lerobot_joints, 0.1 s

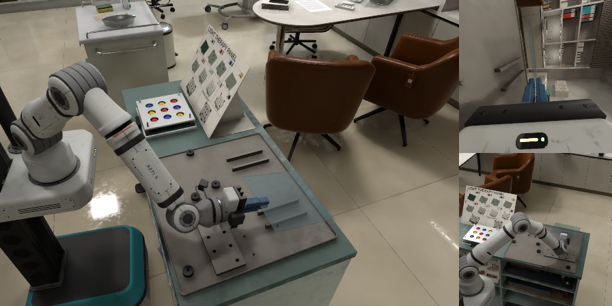R joints 46 45 95 -70 -59 -51, 676 -383 95, 97 15 -21, 21 3 98, 4. Torso joints 455. Base. Camera 452 -918 781, 18 73 -66, 97 -22 1
{"j1.pos": 46.1, "j2.pos": 45.2, "j3.pos": 94.6, "j4.pos": -70.1, "j5.pos": -58.6, "j6.pos": -51.4, "grip.pos": 3, "t1.pos": 455.0, "forward.pos": 0.0, "left.pos": 0.0, "turn_left.pos": 0.0}

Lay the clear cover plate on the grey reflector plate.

{"j1.pos": 46.3, "j2.pos": 45.1, "j3.pos": 94.8, "j4.pos": -69.9, "j5.pos": -59.1, "j6.pos": -51.6, "grip.pos": 0, "t1.pos": 455.0, "forward.pos": -4.5, "left.pos": 0.0, "turn_left.pos": 0.0}
